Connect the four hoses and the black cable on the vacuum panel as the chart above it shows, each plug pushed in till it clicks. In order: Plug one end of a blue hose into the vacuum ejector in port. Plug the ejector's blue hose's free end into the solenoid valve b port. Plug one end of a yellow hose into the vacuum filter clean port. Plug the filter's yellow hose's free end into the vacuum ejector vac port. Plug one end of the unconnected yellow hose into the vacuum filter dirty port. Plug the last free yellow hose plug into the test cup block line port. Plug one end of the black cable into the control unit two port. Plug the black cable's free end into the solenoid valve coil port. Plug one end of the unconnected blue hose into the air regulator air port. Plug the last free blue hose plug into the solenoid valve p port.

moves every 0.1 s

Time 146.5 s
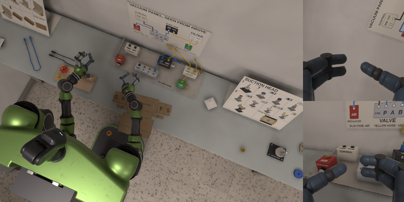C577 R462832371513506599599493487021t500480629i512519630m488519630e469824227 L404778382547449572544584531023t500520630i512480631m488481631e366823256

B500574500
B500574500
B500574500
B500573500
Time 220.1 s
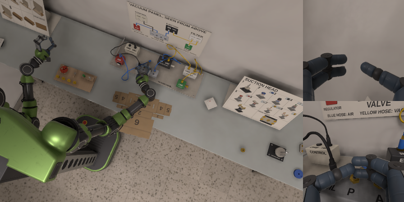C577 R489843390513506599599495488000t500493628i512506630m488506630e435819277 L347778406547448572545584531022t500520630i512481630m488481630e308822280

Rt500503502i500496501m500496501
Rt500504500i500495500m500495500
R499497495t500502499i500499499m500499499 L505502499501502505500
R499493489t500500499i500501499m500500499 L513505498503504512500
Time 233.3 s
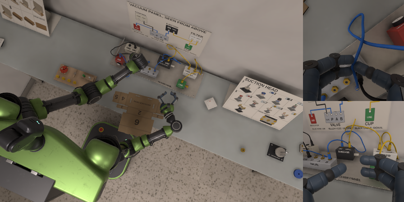C577 R529827335513506599599495488022t500480630i512519631m488519631e461824243 L472837383490599495459500591000t500509630i512492631m488493631e412790322

R482499508500498490500 L502455492500509499500
R471499513500496483500 L498455489500510499500
R463500517500494477500 L494456486500511499500
R458500519501493473500 L488459482500515499500
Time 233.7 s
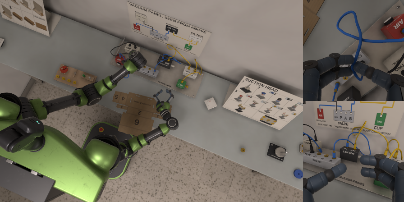C577 R521827339509505599597477492022t500480630i512519631m488519631e457824241 L472823379491600497470500595000t500508630i512492631m488493631e412791320

R456500520501493471500 L483463479501518499500
R455500521501493471500 L477468475501521499500
R455500521500493471500 L475472474501522498500
R455500521500493471500 L476479477500519499500
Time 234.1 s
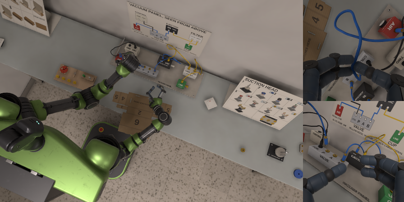C577 R507828346503502600585448499022t500480630i512519631m488519631e452824239 L465813372492600500492500600000t500508630i512492631m488493631e407798316

R457500520500493472500 L481485482500514499500
R463499517500494477500 L488491489
R472500513500495483500
R483499508500497490500
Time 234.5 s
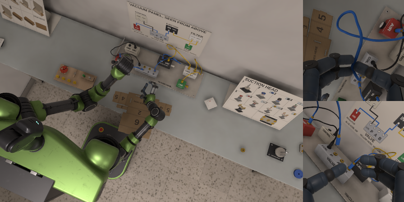C577 R496828352497502600570429503022t500480630i512519631m488519631e450824236 L462811369493600500501500600000t500508630i512492631m488493631e403802313

L498499499
hold
hold
R498499499
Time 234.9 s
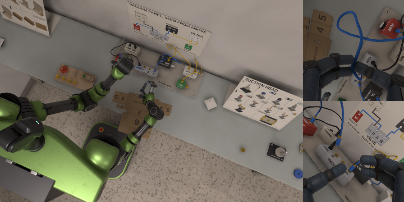C577 R495828353496502600568427504022t500480630i512519631m488519631e450824236 L462811368493600500501500600000t500508630i512492631m488493631e403802313

hold
hold
hold
hold
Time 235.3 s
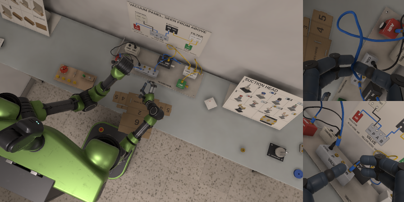C577 R495828352496502600568427504022t500480630i512519631m488519631e449824235 L462811369493600500501500600000t500508630i512492631m488493631e403802313

hold
hold
hold
hold
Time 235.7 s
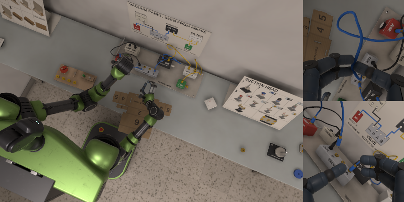C577 R495828352496502600568427504022t500480630i512519631m488519631e449824235 L462811369493600500501500600000t500508630i512492631m488493631e403802313

hold
hold
hold
hold
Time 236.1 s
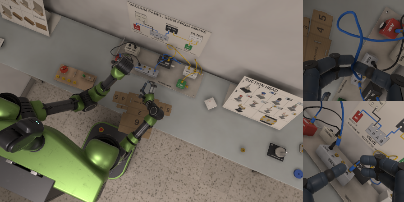C577 R495828352496502600568427504022t500480630i512519631m488519631e449824235 L462811369493600500501500600000t500508630i512492631m488493631e403802313

hold
hold
R495502505501499504500t500498500i500502500m500502500
R490506511503498509500
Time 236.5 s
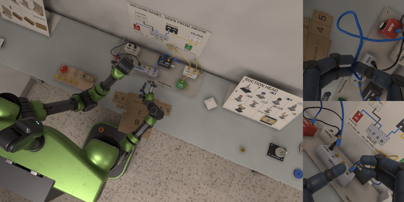C577 R494828353496502600570428504023t500479630i512520631m488520631e450824236 L462811368493600500501500600000t500508630i512492631m488493631e403802313

R485509519505496516500
R481511524506494521500
R479511528507493524500
R479510530507492525500
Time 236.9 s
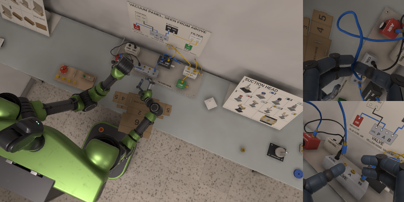C577 R489832361490493599583445504025t500478630i512521631m488521631e453824239 L462811369493600500501500600000t500508630i512492631m488493631e403802313

R480506533506493523500
R481503534505494521500
R485500530504495515500
R488498525503497510500
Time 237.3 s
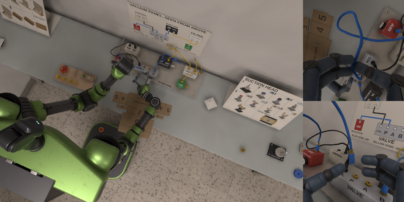C577 R483833371486485598593464508025t500478630i512521631m488521631e458824246 L462811369493600500501500600000t500508630i512492631m488493631e403802313

R491496522502498505500
R493496521
R495496518
R496497514
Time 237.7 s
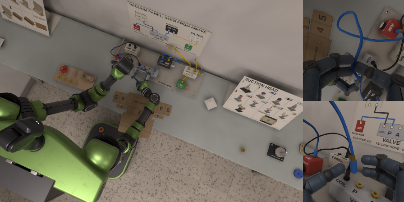C577 R482832378486483598594467508025t500478630i512521631m488521631e461823251 L462811368493600500501500600000t500508630i512492631m488493631e403802313

R498498509
hold
hold
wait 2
R498498499
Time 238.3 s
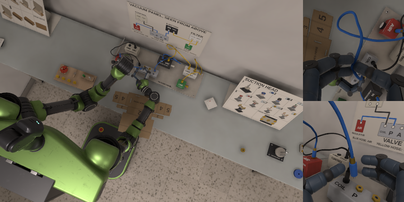C577 R481832379486484598594467508025t500478630i512521631m488521631e461823253 L462811368493600500501500600000t500508630i512492631m488493631e403802313

Rt500505500i500495500m500496500
Rm500495500
R498498499t500505500i500495500m500495500
Rt500505500i500495500m500495500
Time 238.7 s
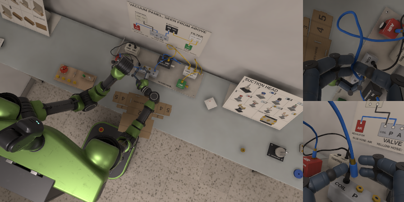C577 R481831379486484598594467508015t500483630i512516631m488516631e461823253 L462811369493600500501500600000t500508630i512492631m488493631e403802313

Rt500505500i500495500m500495500
Rt500505500i500495500m500495500
Ri500494500m500495500
Rt500501499i500499499m500499499
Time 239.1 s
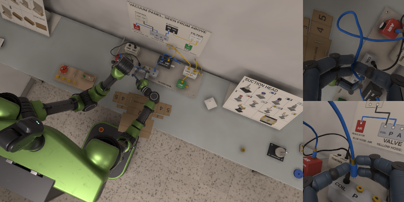C577 R481831379486484598594467508008t500486631i512511632m488512632e461823253 L462811369493600500501500600000t500508630i512492631m488493631e403802313

Rt500505496i500497497m500497497
Rt500509494i500495496m500494496
Rt500511493i500493496m500492496
Rm500492496
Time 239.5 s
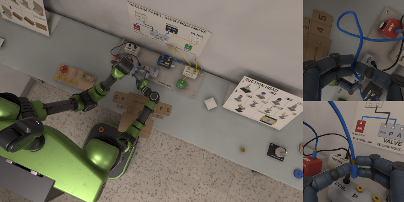C577 R481831379486484598594467508006t500488628i512511630m488512630e461823253 L462811369493600500501500600000t500508630i512492631m488493631e403802313

hold
hold
Lt500495497i500504498m500504498
Lt500502498i500498499m500498499
Lt500509499i500491499m500491499
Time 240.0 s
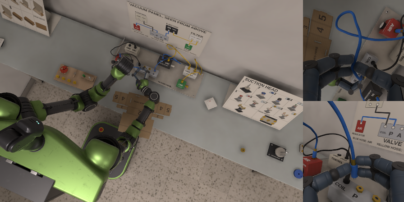C577 R481831379486484598594467508006t500489628i512511630m488512630e461823253 L462811369493600500501500600001t500509629i512491631m488492630e403802313

Lt500511500i500489500m500489500
Lt500510500i500490500m500490500
Lt500505500i500495500
Lt500502500m500498500
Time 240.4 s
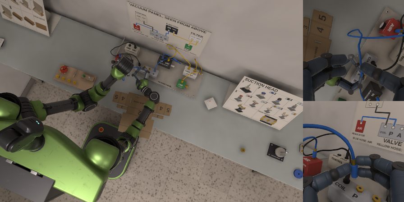C577 R481831379486484598594467508006t500489628i512511630m488512630e461823253 L462811369493600500501500600022t500520629i512481630m488481630e403802313

hold
hold
hold
L497494500
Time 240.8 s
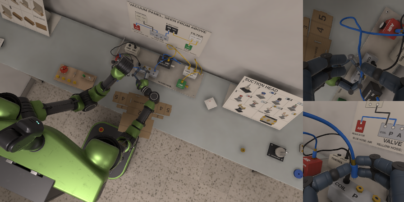C577 R481831379486484598594467508006t500489628i512511630m488512630e461823253 L462811369493600500501500600022t500520629i512481630m488481630e403802313

L493485501
R501500501499501502500 L489479503500499496500
R504501504496504505500 L485478505501497490500
R508502507493508510500 L480480508502493482500
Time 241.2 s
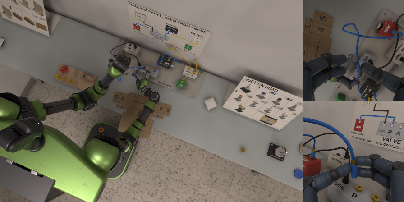C577 R482832380488485598595470507006t500489628i512511630m488512630e461823253 L459805370498600501499499600022t500520629i512481630m488481630e403802314

R512503511489512514500 L474480510503490475500
R514505513487514518500 L469478511503488469500
R513508515485516520500 L467477511503487466500
R510512516487514518500 L466478511502486465500
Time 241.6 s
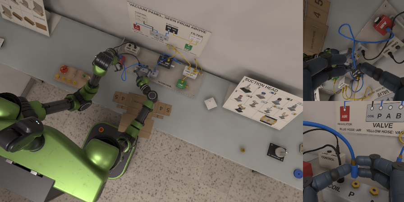C577 R487834385504499600599488495006t500489628i512511630m488512630e461823253 L451798374530595506486499599022t500520629i512481630m488481630e393808315

R507516516490511513500 L466480510500485465500
R504516514494507508500 L466483509498485466500
R501514511 L467486509496485466500
R500509507498502502500 L467489508493485466500
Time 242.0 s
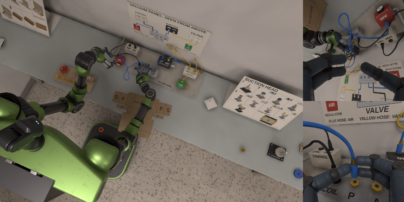C577 R489839389512506599599497488006t500489628i512511630m488512631e461823255 L441793377562578512471509595022t500520629i512481630m488481630e379815313

L468490508491485466500
R499502501 L471492507491486470500
L477494505492489476500
L484496503495492483500
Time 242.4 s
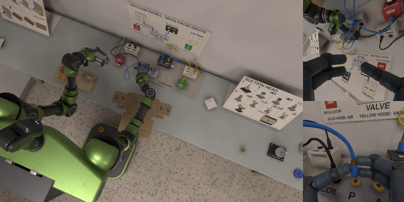C577 R489840390512507599599497488006t500489628i512511630m488512631e461823256 L433790380581556516463528589022t500520629i512481630m488481630e367819308

hold
hold
hold
hold
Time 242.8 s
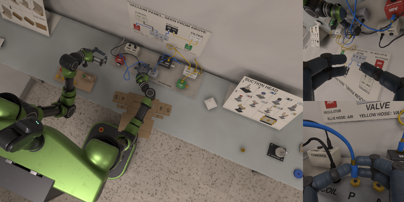C577 R489840390512507599599497488006t500489628i512511630m488512631e461823256 L432790380584552517463532587022t500520629i512481630m488481630e364820305

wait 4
L500500499
hold
hold
R500500499
R500501499
R500502499
R500503499
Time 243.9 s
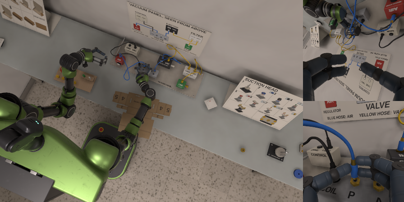C577 R489841390512507599599497488006t500489628i512511630m488512631e461823256 L432790380584552517463532587022t500520629i512481630m488481630e364820305

R500503499
R500502499
hold
hold
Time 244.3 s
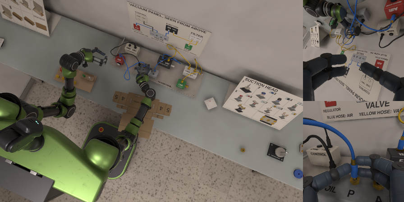C577 R489842390512507599599497488006t500489628i512511630m488512631e461823256 L432790380584552517463532587022t500520629i512481630m488481630e364820305

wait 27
R499501499
R499503499
hold
hold
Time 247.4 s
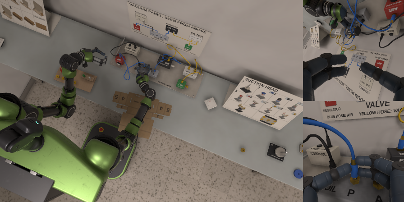C577 R489842390513507599599497488006t500489628i512511630m488512631e461823256 L432790380584552517463532587022t500520629i512481630m488481630e364820305

hold
hold
R500504499t500511493i500491495m500490495
R500507499t500516488i500486492m500486492
R499510499t500517487i500485491m500484491
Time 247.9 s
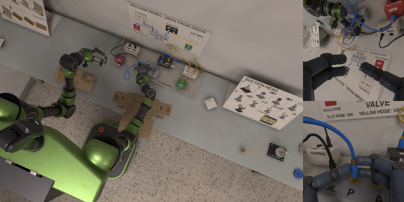C577 R489842390512507599599497488005t500489627i512511630m488512630e462822256 L432790380584552517463532587022t500520629i512481630m488481630e364820305

R499512498
R499514498
R499515497
R499515498
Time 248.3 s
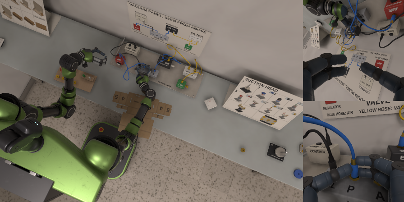C577 R489844390513506599599497488004t500490626i512511630m488512631e462822257 L432790380584552517463532587022t500520629i512481630m488481630e364820305

hold
hold
hold
hold
R499509498
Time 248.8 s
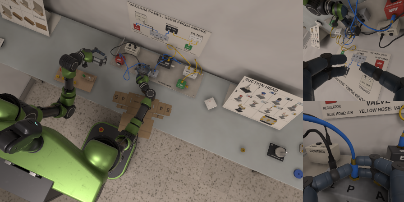C577 R489844390513506599599496488004t500490626i512511630m488512631e462822257 L432790380584552517463532587022t500520629i512481630m488481630e364820305

R499506498
R500503499
R500501499t500516489
Rt500510493i500490494m500489493
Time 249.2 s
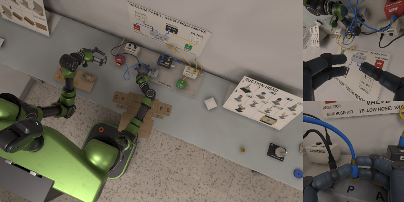C577 R489844390513507599599497488004t500490626i512511630m488512631e462822257 L432790380584552517463532587022t500520629i512481630m488481630e364820305

Rt500499500i500500499m500499498
Rt500491503i500507501m500506500
R499501499t500490503i500508501m500507500
Rt500491503i500508500m500507500
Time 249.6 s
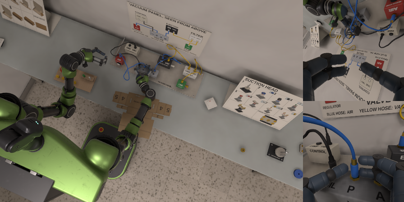C577 R489844390512507599599497488018t500481629i512517631m488516630e462823256 L432790380584552517463532587022t500520629i512481630m488481630e364820305

Rt500496501i500504500m500507501
Rt500499500i500501500m500506501
R501500497t500501500
R500498492m500505501
R499493484
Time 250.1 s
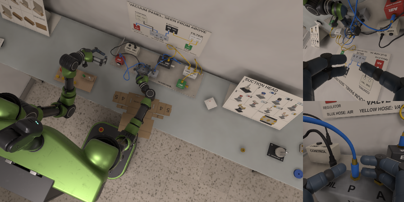C577 R488844389513507599599497488023t500480630i512520631m488520630e461823256 L432790380584552517463532587022t500520629i512481630m488481630e364820305

R497486474
R496478465m500500501
R494473455m500497500
R493471447
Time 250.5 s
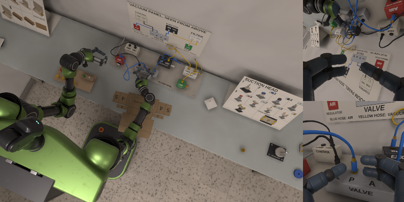C577 R488839380513508599599497488023t500480630i512519631m488522631e457824247 L432790380584552517463532587022t500520629i512481630m488481630e364820305

R493476446
R494481450
R495489465
hold
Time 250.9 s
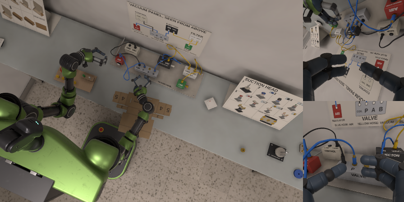C577 R486832364513508599599497488022t500480630i512519631m488520631e450824234 L432790380584552517463532587022t500520629i512481630m488481630e364820305

hold
hold
hold
hold
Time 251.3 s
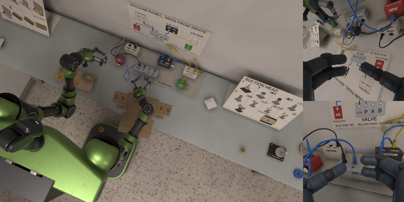C577 R485832363512507599599497488022t500480630i512519631m488520631e449824233 L432790380584552517463532587022t500520629i512481630m488481630e364820305

R503490495503502494500t500496500i500504500m500504500 L493498500497497493500
R506481491505504486500t500487500i500512500m500512500 L486497502494494486500
R510470487507506477500t500482508i500518508m500518508 L477495504490490477500
R512462484509507471500 L471494505488487471500
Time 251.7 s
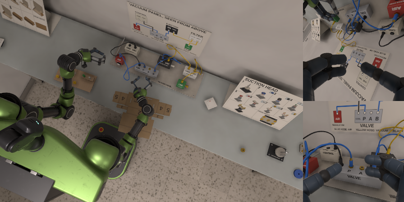C577 R487827361516502599598487484044t500469632i512530633m488530633e447824231 L429789381588543519462540583022t500520629i512481630m488481630e361822303

R514456482510509467500 L467493505486485467500
R515454481510509465500 L465492505485484465500
R516453480510510464500 L465492505485484464500
R516452480509510464500 L466492505485485463500
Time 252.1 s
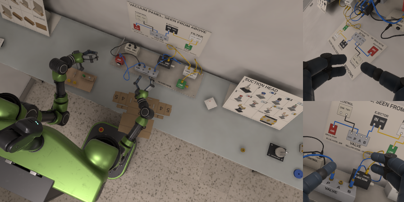C577 R492813355523484596585455473060t500461638i512538639m488538639e444823227 L419786383595513530469565569022t500520629i512481630m488481630e354824291

R516452480509511464500 L466492505485485463500
R516452480508512464500 L466492505484486463500
R515452479508512464500 L466492505484486463500
R515452479507512464500 L466492505484486463500
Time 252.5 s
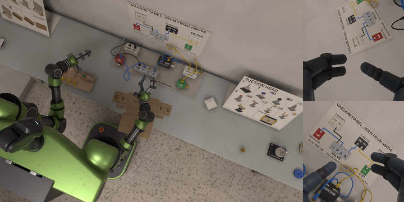C577 R497798349524466591557429459060t500461638i512538639m488538639e442823225 L408783385587482545490585553022t500520629i512481630m488481630e351824279

R516452479507513464500 L465492504485487463500
R515453480506513466500 L465492504485487463500
R512460483505511471500 L465492504485488463500
R509469487504508478500 L465492504486489463500
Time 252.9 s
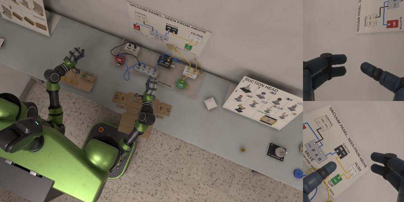C577 R502783343520452586522417449060t500461638i512538639m488538639e440823225 L397780388568460561519590538022t500520629i512481630m488481630e350824269

R505481491502505487500 L471493503489491469500
L477495502492493476500
L486497501495496485500
hold
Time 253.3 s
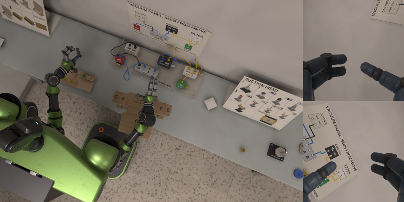C577 R503778341518449584510416447060t500461638i512538639m488538639e440823225 L389778389549450571543585531022t500520629i512481630m488481630e350823263

hold
hold
hold
hold
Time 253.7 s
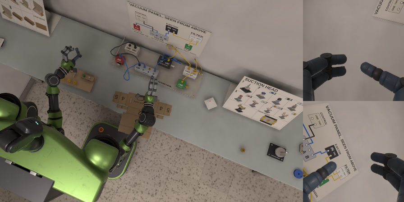C577 R503778341518449584510416447060t500461638i512538639m488538639e440823225 L388778389547449572545584530022t500520629i512481630m488481630e350823263

hold
hold
hold
hold
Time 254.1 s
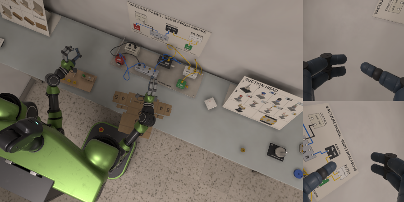C577 R503778341518449584510416447060t500461638i512538639m488538639e440823225 L388778389547449572545584530022t500520629i512481630m488481630e350823263

hold
hold
hold
hold
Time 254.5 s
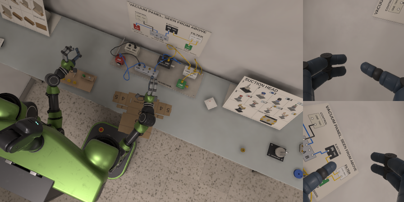C577 R503778341518449584510416447060t500461638i512538639m488538639e440823225 L388778389547449572545584530022t500520629i512481630m488481630e350823263

done
